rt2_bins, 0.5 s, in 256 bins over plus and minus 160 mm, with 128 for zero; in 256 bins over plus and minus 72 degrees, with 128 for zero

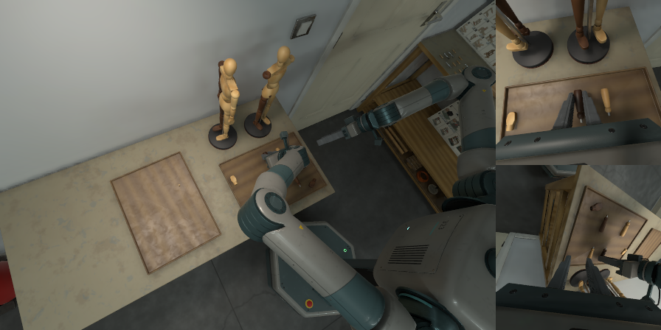R 508 -240 134, 39 38 -84, 13 88 46, 37. L 645 -62 35, 42 -15 -90, -33 -94 0, 21. Base. Camera 530 405 1028, 14 -35 -93, -73 -66 14

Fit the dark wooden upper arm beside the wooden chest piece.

0 128 128 128 128 128 128 181 153 134 202 123 122 112 252 128 128 128
